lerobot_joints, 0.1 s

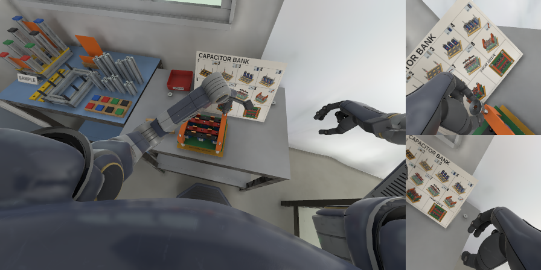R joints 78 43 -41 123 63 -101 5, 401 -320 282, 13 16 -98, 98 10 15, 35, tips 15 22 124, 24 71 126, 7 71 125, -10 41 65, -22 39 59. L joints 10 43 -55 99 17 -90 33, 494 -14 165, 0 1 -100, -94 33 1, 14, tips 15 -27 124, 15 -66 126, 7 -45 63, -10 -42 56, -22 -42 51. Torso joints 669. Base. Head 12 63. Camera 95 12 660, 44 9 -89, 21 -98 0
{"right_j1.pos": 78.3, "right_j2.pos": 43.2, "right_j3.pos": -41.0, "right_j4.pos": 123.3, "right_j5.pos": 63.0, "right_j6.pos": -100.6, "right_j7.pos": 4.8, "right_grip.pos": 36, "right_thumb_x.pos": 15.2, "right_thumb_y.pos": 21.8, "right_thumb_z.pos": 124.4, "right_index_x.pos": 23.6, "right_index_y.pos": 71.5, "right_index_z.pos": 125.5, "right_middle_x.pos": 6.6, "right_middle_y.pos": 71.5, "right_middle_z.pos": 125.3, "right_ring_x.pos": -10.2, "right_ring_y.pos": 40.7, "right_ring_z.pos": 65.4, "right_little_x.pos": -21.6, "right_little_y.pos": 38.9, "right_little_z.pos": 59.4, "left_j1.pos": 9.9, "left_j2.pos": 42.5, "left_j3.pos": -54.7, "left_j4.pos": 98.6, "left_j5.pos": 17.0, "left_j6.pos": -89.9, "left_j7.pos": 33.2, "left_grip.pos": 14, "left_thumb_x.pos": 15.2, "left_thumb_y.pos": -27.0, "left_thumb_z.pos": 124.4, "left_index_x.pos": 15.0, "left_index_y.pos": -66.2, "left_index_z.pos": 125.7, "left_middle_x.pos": 6.6, "left_middle_y.pos": -45.1, "left_middle_z.pos": 62.6, "left_ring_x.pos": -10.3, "left_ring_y.pos": -42.1, "left_ring_z.pos": 56.2, "left_little_x.pos": -21.7, "left_little_y.pos": -41.6, "left_little_z.pos": 51.1, "t1.pos": 669.5, "forward.pos": 0.0, "left.pos": 0.0, "turn_left.pos": 0.0, "pan.pos": 11.9, "tilt.pos": 63.1}

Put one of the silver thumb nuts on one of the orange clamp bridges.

{"right_j1.pos": 78.3, "right_j2.pos": 43.2, "right_j3.pos": -41.0, "right_j4.pos": 123.3, "right_j5.pos": 63.0, "right_j6.pos": -100.6, "right_j7.pos": 4.8, "right_grip.pos": 36, "right_thumb_x.pos": 15.2, "right_thumb_y.pos": 21.9, "right_thumb_z.pos": 124.4, "right_index_x.pos": 23.5, "right_index_y.pos": 71.7, "right_index_z.pos": 125.5, "right_middle_x.pos": 6.6, "right_middle_y.pos": 71.5, "right_middle_z.pos": 125.3, "right_ring_x.pos": -10.2, "right_ring_y.pos": 40.6, "right_ring_z.pos": 64.9, "right_little_x.pos": -21.5, "right_little_y.pos": 39.3, "right_little_z.pos": 59.3, "left_j1.pos": 10.5, "left_j2.pos": 41.5, "left_j3.pos": -55.0, "left_j4.pos": 98.5, "left_j5.pos": 16.6, "left_j6.pos": -88.6, "left_j7.pos": 32.8, "left_grip.pos": 0, "left_thumb_x.pos": 16.1, "left_thumb_y.pos": -42.4, "left_thumb_z.pos": 120.5, "left_index_x.pos": 17.4, "left_index_y.pos": -50.5, "left_index_z.pos": 120.7, "left_middle_x.pos": 6.6, "left_middle_y.pos": -45.1, "left_middle_z.pos": 62.5, "left_ring_x.pos": -10.6, "left_ring_y.pos": -42.4, "left_ring_z.pos": 55.9, "left_little_x.pos": -21.0, "left_little_y.pos": -40.7, "left_little_z.pos": 51.7, "t1.pos": 669.5, "forward.pos": 0.0, "left.pos": 0.1, "turn_left.pos": 0.0, "pan.pos": 11.8, "tilt.pos": 63.0}
